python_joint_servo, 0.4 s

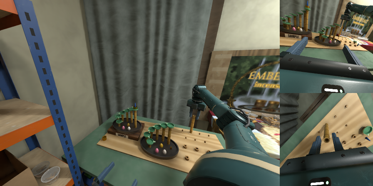R joints 58 78 -33 42 -114 102 -135, 331 -739 154, 0 0 -100, -100 -7 0, 34. L joints 27 22 -73 111 155 7 57, 344 -157 111, 33 -94 7, -94 -34 0, 110. Torso joints 358. Base. Head -38 18. Camera 103 -57 530, 75 -58 -31, -61 -79 0
right.servo_j([1.008, 1.362, -0.569, 0.738, -1.984, 1.779, -2.361])
right.gripper.move(0.034)
left.servo_j([0.479, 0.382, -1.272, 1.943, 2.706, 0.114, 1.003])
left.gripper.move(0.110)
torso.move(0.358)
base.move(0.000, 0.000, 0.000)
head.move(-0.662, 0.313)

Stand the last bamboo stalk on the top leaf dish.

right.servo_j([1.003, 1.363, -0.569, 0.738, -1.981, 1.776, -2.360])
right.gripper.move(0.031)
